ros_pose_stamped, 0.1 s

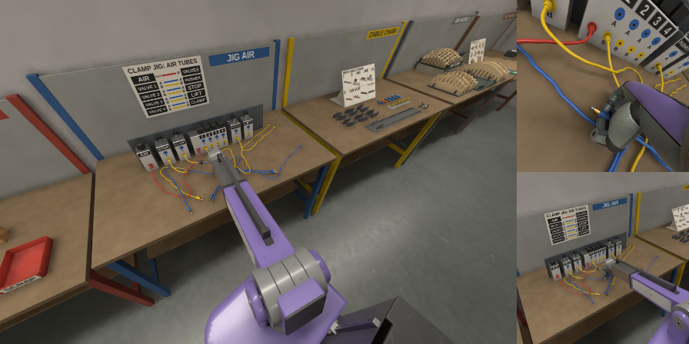R 769 -209 -3, -5 13 -99, 78 -61 -12, 0, tips 19 33 104, 19 60 104, 6 37 86, -9 31 79, -18 32 71. Base. Camera 16 119 838, 51 -45 -73, -66 -75 0
pose: {position: {x: 0.7687, y: -0.2089, z: -0.0032}, orientation: {x: -0.898, y: -0.436, z: -0.005, w: 0.069}}
gripper: {position: 0.0001}
thumb: {thumb_x: 0.0188, thumb_y: 0.0334, thumb_z: 0.1036}
index: {index_x: 0.0188, index_y: 0.0605, index_z: 0.1040}
middle: {middle_x: 0.0064, middle_y: 0.0367, middle_z: 0.0864}
ring: {ring_x: -0.0085, ring_y: 0.0313, ring_z: 0.0786}
little: {little_x: -0.0183, little_y: 0.0320, little_z: 0.0707}
base: {forward: 0.0000, left: 0.0000, turn_left: 0.000}

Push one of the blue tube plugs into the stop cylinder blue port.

pose: {position: {x: 0.7678, y: -0.2099, z: -0.0057}, orientation: {x: -0.897, y: -0.436, z: -0.004, w: 0.069}}
thumb: {thumb_x: 0.0178, thumb_y: 0.0344, thumb_z: 0.1026}
index: {index_x: 0.0188, index_y: 0.0580, index_z: 0.1025}
middle: {middle_x: 0.0064, middle_y: 0.0367, middle_z: 0.0865}
ring: {ring_x: -0.0085, ring_y: 0.0312, ring_z: 0.0781}
little: {little_x: -0.0179, little_y: 0.0322, little_z: 0.0712}
